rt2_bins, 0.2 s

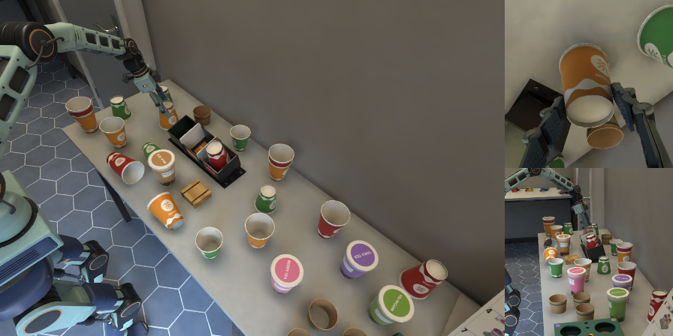R 665 250 96, 28 -20 -94, 60 80 0, 65. Base. Camera 175 -659 915, 49 40 -78, 69 -72 6

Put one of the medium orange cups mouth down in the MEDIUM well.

0 128 128 128 128 128 128 147 128 128 128
